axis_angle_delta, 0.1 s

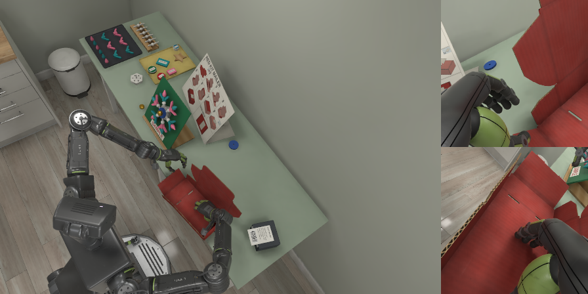R 479 -69 868, 0 -2 -100, -16 99 -2, 96, tips 15 -12 123, 22 106 124, 5 107 125, -13 107 122, -28 105 102. L 486 187 967, 9 -35 -93, -97 16 -16, 42, tips 16 -22 124, 21 -78 125, 4 -80 125, -12 -81 121, -27 -82 109. Base. Camera 171 -390 2444, 34 33 -88, 82 -57 10

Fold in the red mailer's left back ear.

right position: 0.0 -0.1 -0.7; rotation: -0.96 0.15 -0.22 0.2; thumb: 0.0 0.1 0.1; index: 0.0 -0.1 0.1; middle: -0.1 -0.1 0.1; ring: 0.0 0.0 0.0; little: 0.0 0.0 0.0
left position: 1.3 -0.4 -1.2; rotation: -0.13 0.61 0.78 5.8; gripper: 4.9; thumb: 0.0 0.7 0.1; index: 0.0 -0.1 0.0; middle: 0.0 0.1 0.1; ring: 0.0 0.2 0.0; little: 0.0 -0.1 0.0
